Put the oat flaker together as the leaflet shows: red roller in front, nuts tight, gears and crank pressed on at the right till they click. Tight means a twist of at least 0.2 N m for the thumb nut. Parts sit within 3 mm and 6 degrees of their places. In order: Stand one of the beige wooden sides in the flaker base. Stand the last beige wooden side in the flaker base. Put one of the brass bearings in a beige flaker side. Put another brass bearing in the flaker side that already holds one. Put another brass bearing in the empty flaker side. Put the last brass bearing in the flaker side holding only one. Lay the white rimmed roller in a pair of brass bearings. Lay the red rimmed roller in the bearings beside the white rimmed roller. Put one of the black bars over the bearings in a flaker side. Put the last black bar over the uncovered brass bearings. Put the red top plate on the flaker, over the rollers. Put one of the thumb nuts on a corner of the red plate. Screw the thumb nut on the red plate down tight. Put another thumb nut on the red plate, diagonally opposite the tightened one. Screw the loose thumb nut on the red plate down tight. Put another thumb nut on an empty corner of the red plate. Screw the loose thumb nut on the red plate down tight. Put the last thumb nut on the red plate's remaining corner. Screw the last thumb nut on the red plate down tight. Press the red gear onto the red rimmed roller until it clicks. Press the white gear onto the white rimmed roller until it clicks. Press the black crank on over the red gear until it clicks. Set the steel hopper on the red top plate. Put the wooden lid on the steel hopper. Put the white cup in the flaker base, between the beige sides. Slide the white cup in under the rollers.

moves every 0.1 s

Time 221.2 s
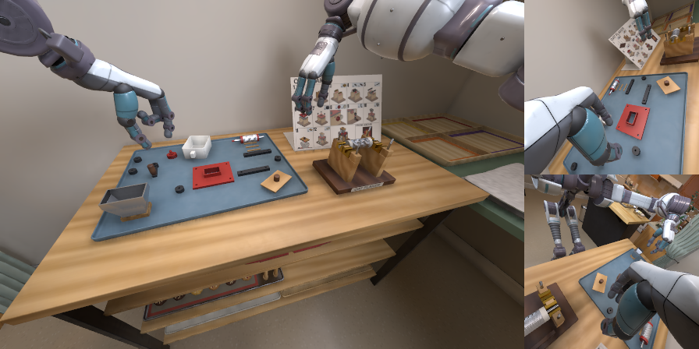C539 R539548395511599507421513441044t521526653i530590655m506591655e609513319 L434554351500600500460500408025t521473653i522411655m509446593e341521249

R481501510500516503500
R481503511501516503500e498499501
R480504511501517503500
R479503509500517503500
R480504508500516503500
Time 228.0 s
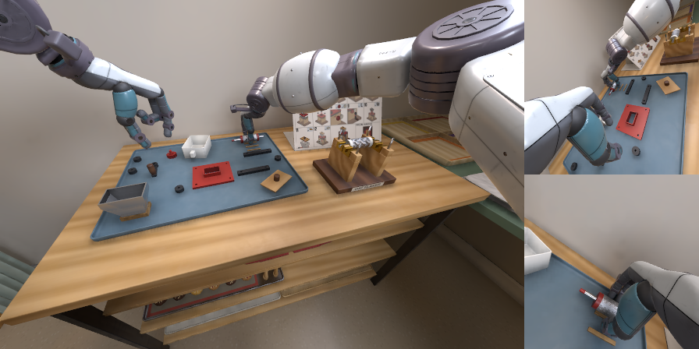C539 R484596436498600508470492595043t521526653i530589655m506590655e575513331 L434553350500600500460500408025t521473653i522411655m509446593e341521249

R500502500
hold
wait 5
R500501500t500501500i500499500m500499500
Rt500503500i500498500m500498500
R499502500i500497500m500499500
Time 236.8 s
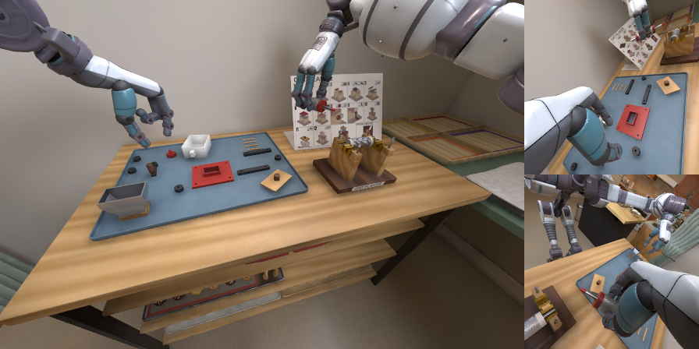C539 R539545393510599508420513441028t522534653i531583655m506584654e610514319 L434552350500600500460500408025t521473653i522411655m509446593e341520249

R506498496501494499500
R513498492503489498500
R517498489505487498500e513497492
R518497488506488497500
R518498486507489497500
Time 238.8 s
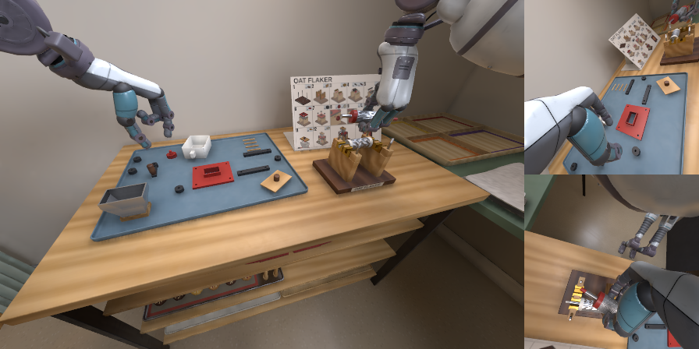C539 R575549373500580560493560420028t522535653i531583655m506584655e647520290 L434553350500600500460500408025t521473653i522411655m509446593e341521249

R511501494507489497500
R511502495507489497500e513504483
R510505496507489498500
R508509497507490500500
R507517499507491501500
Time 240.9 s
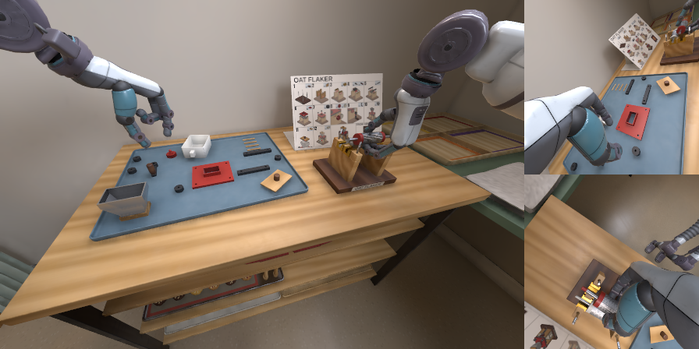C539 R582565372481564574516577438028t522535653i529584655m505584654e660531273 L434553350500600500460500408025t521473653i522411655m509446593e341520249

R500501498501498499500
R501502498501498499500t502532489i501476492
R501502498500498499500
R501502498500498499500
hold
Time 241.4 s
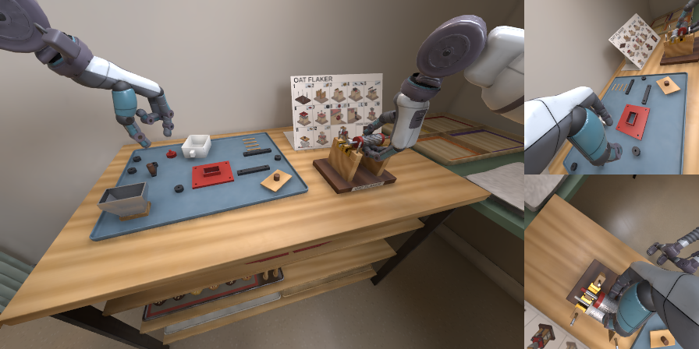C539 R582567372479564574520577439028t522535653i530583655m506584654e661531272 L434553350500600500460500408025t521473653i522411655m509446593e341520249

R501499499501499499500
hold
hold
R500499499
hold
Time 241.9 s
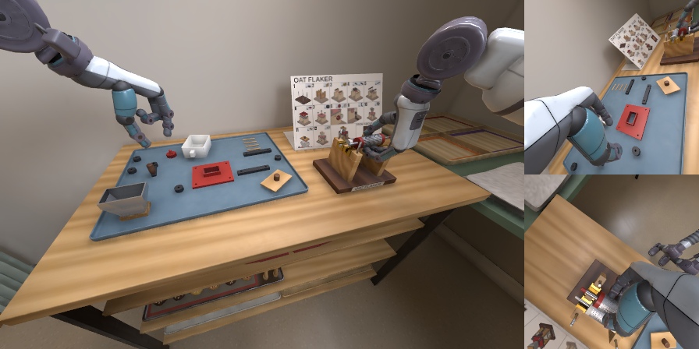C539 R582567372479564574521577440028t522535653i530583655m506584654e661532271 L434553350500600500460500408025t521473653i522411655m509446593e341520249

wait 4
R500498499
hold
hold
R500498499500501500500
R500499500499502501500
R499499500499503501500
R499499500500503501500
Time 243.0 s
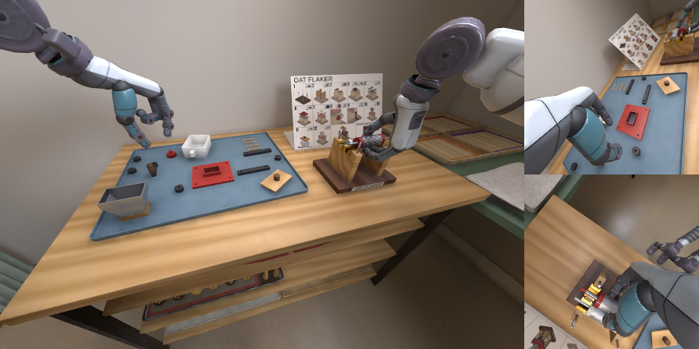C539 R582567372481564574518577438028t522535653i530583655m506584654e661532272 L434553350500600500460500408025t521473653i522411655m509446593e341520249

hold
hold
R500499499
R500500499
R500502499
R500502499
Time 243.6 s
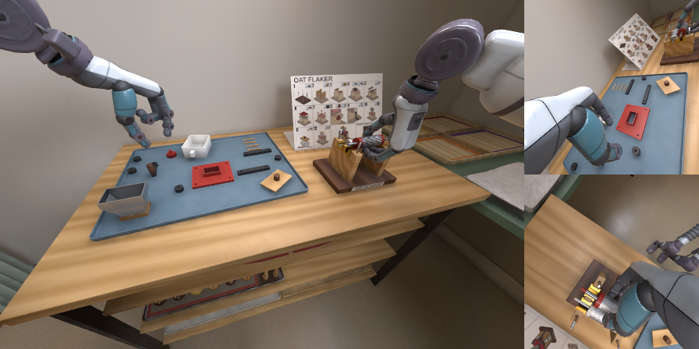C539 R582568372481564575517577439028t522535653i530583655m506584654e661532272 L434553350500600500460500408025t521473653i522411655m509446593e341520249

R500502499
R500503499
R501503499
R501503499t502532489m501487495
R500502499
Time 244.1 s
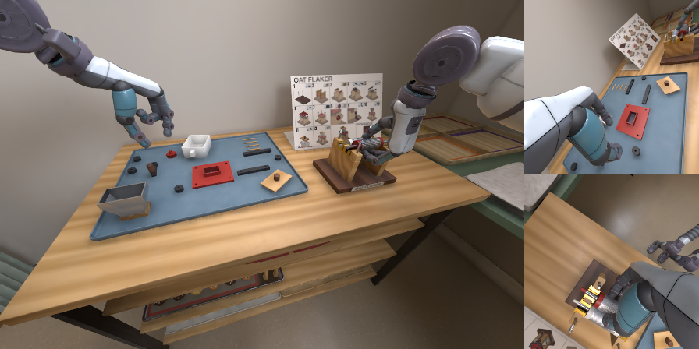C539 R582570372481564575517577439028t522535653i530583655m506584654e661533271 L434553350500600500460500408025t521473653i522411655m509446593e341520249

R500502499
hold
R500500499
R500500499
R500500499
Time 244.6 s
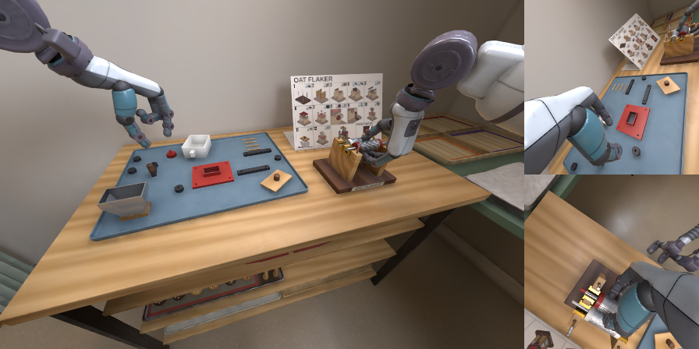C539 R582572372481564575517577439028t521535653i530583655m506584654e661533271 L434553350500600500460500408025t521473653i522411655m509446593e341520249

R501500499
R500501499
R500501500
R500501500
R500501500
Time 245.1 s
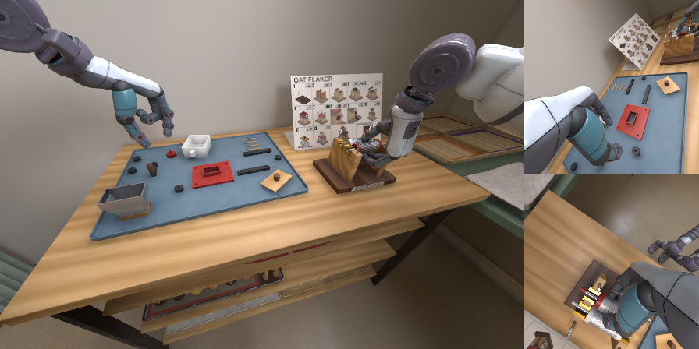C539 R583573372481564575517577439028t521535653i530583655m506584654e661534271 L434553350500600500460500408025t521473653i522411655m509446593e341520249

R500501499
R500501499e500497500
R500498500
hold
hold
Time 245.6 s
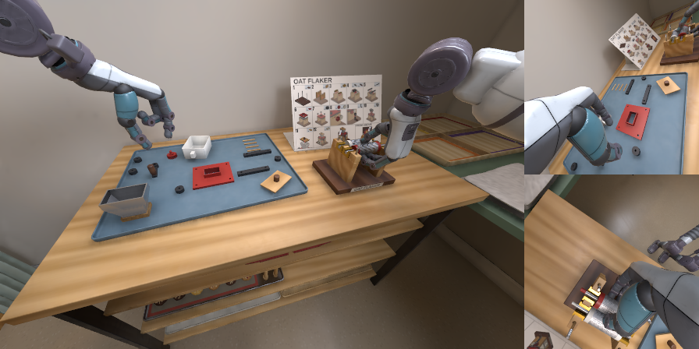C539 R582574372481564575517577439028t521535653i530583655m506584654e661534271 L434554351500600500460500408025t521473653i522411655m509446593e341521249

hold
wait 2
R499499499
R499500499
hold
R500501499
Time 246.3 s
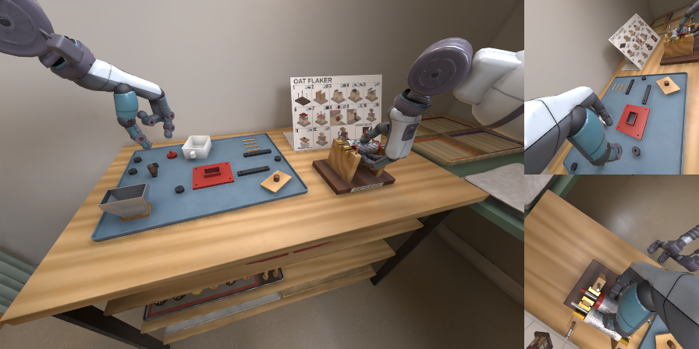C539 R582574372481564575517577439028t521535653i530583655m506584654e661534271 L434554351500600500460500408025t521473653i522411655m509446593e341521249

hold
R500502500
hold
R500499500
hold
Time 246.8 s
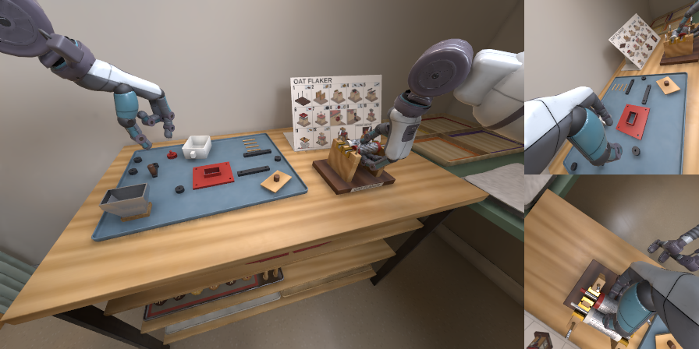C539 R582574372481563575517577439028t521535653i530583655m506584654e662534271 L434554351500600500460500408025t521473653i522411655m509446593e341521249

hold
hold
hold
hold
R500500500501500500500
R500500500504500501500
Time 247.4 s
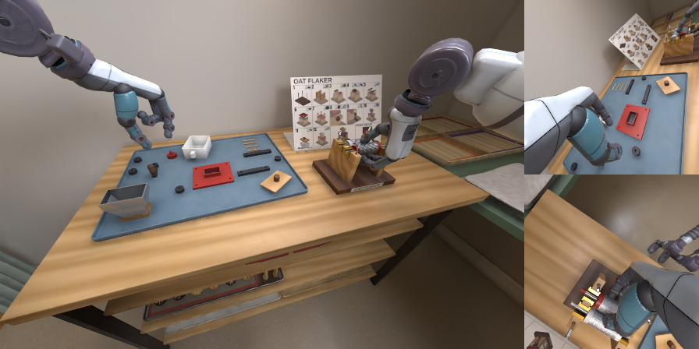C539 R582574372481563575517578439028t521535653i530583655m506584654e662534271 L434554351500600500460500408025t521473653i522411655m509446593e341521249

R500501499507500502500
R500501498509500502500t504532488
R500500498508500502500
R500499498506500502500
hold
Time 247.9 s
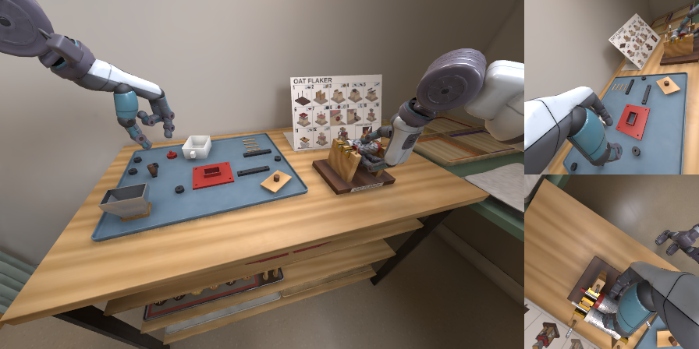C539 R582575372479552583514585450028t522535653i530583655m506584654e665537265 L434554351500600500460500408025t521473653i522411655m509446593e341521249

hold
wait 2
R500499499
R500500499
R500501499
R500501500
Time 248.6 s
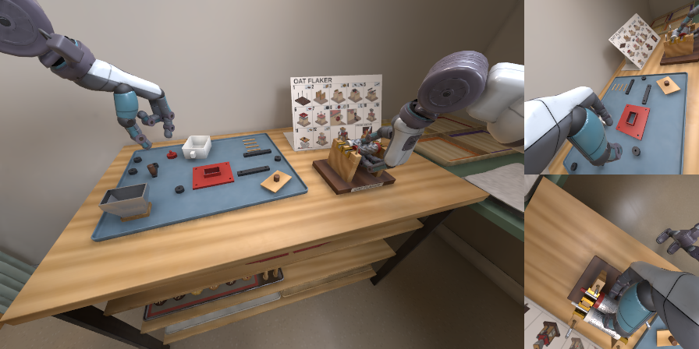C539 R582575372479551583514586450028t522535653i530583655m506584654e665537264 L434554351500600500460500408025t521473653i522411655m509446593e341521249

R500501500
R500502500
hold
R500499500
hold
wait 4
